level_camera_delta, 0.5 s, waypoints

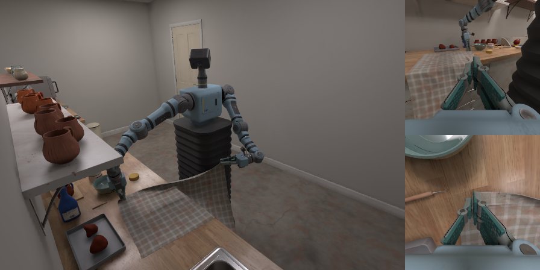R -467 742 953, -2 98 21, 88 -8 47, 2. L 98 659 1129, -97 0 -24, -24 -1 97, 2. Camera 1678, -2 39 92, 100 4 0

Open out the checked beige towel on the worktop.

R500500500500500500513 L500500500500500500499
